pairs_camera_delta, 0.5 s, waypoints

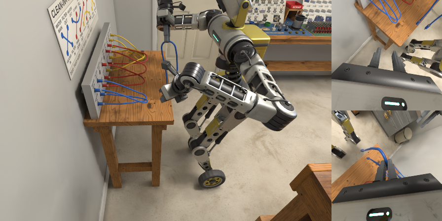R 6 -339 1004, 2 99 10, -33 10 -94, 7. L 5 -49 810, -35 27 90, 83 -36 43, 31. Base. Camera 1590, 4 -73 -69

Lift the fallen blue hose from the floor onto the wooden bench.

R: position x=-47 y=+15 z=+10 rotation rx=-3.9 ry=-13.8 rz=-2.2 grip=-7 | L: position x=+0 y=+0 z=+0
